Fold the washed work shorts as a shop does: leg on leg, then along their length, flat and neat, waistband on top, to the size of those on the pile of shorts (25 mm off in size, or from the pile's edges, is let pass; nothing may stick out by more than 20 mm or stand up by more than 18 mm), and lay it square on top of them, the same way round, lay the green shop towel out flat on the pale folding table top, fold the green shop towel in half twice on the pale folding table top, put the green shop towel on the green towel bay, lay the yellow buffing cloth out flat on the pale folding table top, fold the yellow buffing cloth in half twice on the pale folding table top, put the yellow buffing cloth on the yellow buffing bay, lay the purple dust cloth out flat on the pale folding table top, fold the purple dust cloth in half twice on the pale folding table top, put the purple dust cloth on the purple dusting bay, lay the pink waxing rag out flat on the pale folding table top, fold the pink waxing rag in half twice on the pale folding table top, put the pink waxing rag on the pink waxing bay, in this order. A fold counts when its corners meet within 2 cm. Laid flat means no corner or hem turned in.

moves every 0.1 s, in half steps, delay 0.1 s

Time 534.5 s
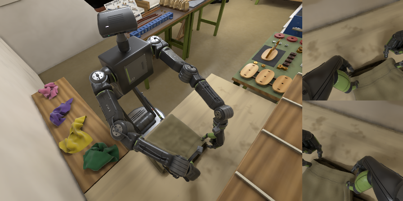C553 R531698296497583556563545437017t515524625i515570625m507543574r490540566l479539560e451648323 L558698322444583503437455563017t515476625i515431625m506456575r490460566l479461559e538642406

R515486482488500488500e502490499 L522486494488500488500
R513484483488500488500 L521486497488498488500
R510476485486500488500 L517480497486498488500
R503482489487502489500 L512484504488500488500e533512536
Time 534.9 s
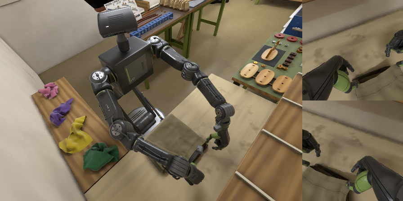C553 R535695291504587549567534434017t515524625i515570625m507543574r490540566l479539560e451647322 L564695319452587496433466567017t515476625i515431625m506456575r490460566l479461559e542640409

R497476495490500492500 L508476509490500492500
R492474498495500496500 L504474511494500494500
R491472496496500498500 L507470512497500495500
R492472498495500499500 L507468512500502496500
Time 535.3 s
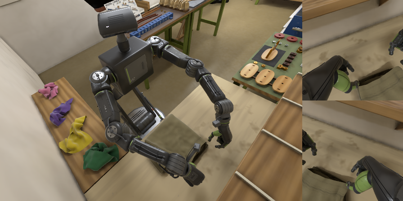C553 R535691289508590543568526432017t515524625i515570625m507543574r490540566l479539560e446647320 L566691320457590491432475568017t515476625i515431625m506456575r490460566l479461559e549641416

R492468498495500499500 L507468512500502496500
R492466498496498498500 L504466511498500497500
R492466498496498498500 L504466514498500497500
R491468501 L504468514498500497500
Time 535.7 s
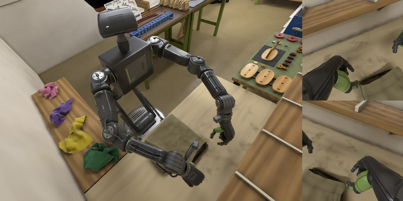C553 R533685287510591540569523432017t515524625i515570625m507543574r490540566l479539560e443645318 L568685322460591490431477569017t515476625i515431625m506456575r490460566l479461559e552638419

R494474501497500499500 L503474512
R496480500497500499500 L503480510499500498500
L500488507
R498494501
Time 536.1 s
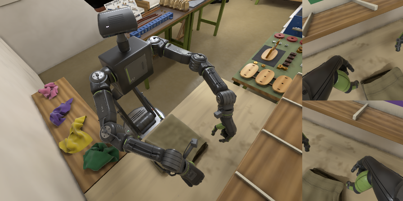C553 R532680287510592539570521431017t515524625i515570625m507543574r490540566l479539560e441643317 L569680324462592489431479569017t515476625i515431625m506456575r490460566l479461559e554636422

hold
hold
R488492512498500501500t500505500i500496500 L491494512502500499500t500495500i500504500
R476486519 L481490523
R464484526498500504500 L471484534503502498500i500504500
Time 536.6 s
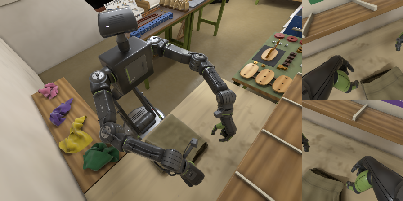C553 R531680287510592538570521431016t515525625i515569625m507543574r490540566l479539560e440643317 L568680324462592490431479569016t515475625i515431625m506456575r490460566l479461559e555635423

R457482533498498504500t500502499 L462484539505502497500t500496499i500503499m500500499e519486528
R446480539497498507500t500506498i500495499m500500499r500501498l500500499 L454482544505502497500t501492498i501507498m500500497r500500498l500499498
R441482542497498507500t500502500i500499500m500501500r500501500l501500500 L450482546506502499500t500498500i500501500m500500499r500499500l500499500
R439484543497498507500t500504499i500496499m500500499r500500499l500500499 L451484548506502499500t500496499i500503500m500500499r500500499l500500499
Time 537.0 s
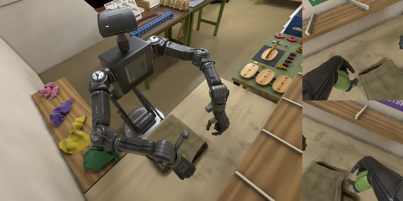C553 R522676293507593536569522431008t515531624i516565625m507543574r490540566l479539559e429643314 L560677332464593493431479569006t515468624i516437624m506456573r490460566l479461559e560633430

R440486540499498505500t501507498i501493498m500500497r500500497l501500497 L450486549508502498500t500494498i500507498m500500497r500500497l500500498
R442486539500500507500t500499500i499500500m500500501r500500501l500500501e450490495 L448490550508502498500t499504501i499498501m500500502r500500501l500501501
R443488541498500508500t500501500i500498500m499500500r501500500l500501500 L447492548506502499500m500500502r500500502l500500502
R443492545497498507500t499493502i499504502m500500502r500500502l500500502 L447496548505502497500t500507502r500500502l500500502e507488516
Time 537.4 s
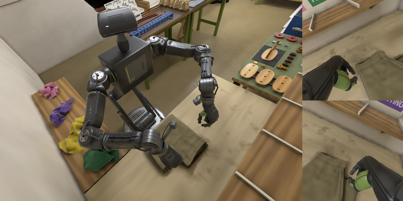C553 R509674302503594534569523431000t516536622i516560624m507543572r490540564l479539558e417642312 L550674342466594498431477569000t515464623i516442624m506456571r490460564l479461558e563631436

R443498545m500500501 L446498546505502497500m500500501
R443502545499498503500 L443500545503502498500
R443508548498498504500i500501500 L440506547503502498500
R443508548498498504500 L438508544503502498500
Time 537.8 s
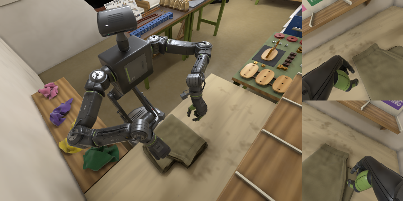C553 R497674311499595532569524431008t515530624i515564626m507543574r490540566l479539560e405641313 L538674352468595501431476569009t515470625i515436626m507456574r490460566l479461560e565629441

R444510547498498504500 L441508542503502498500e499496498
R449510544498498504500 L445512537503502498500
R455512538 L451512531503502498500
R465512530499500503500 L460512526
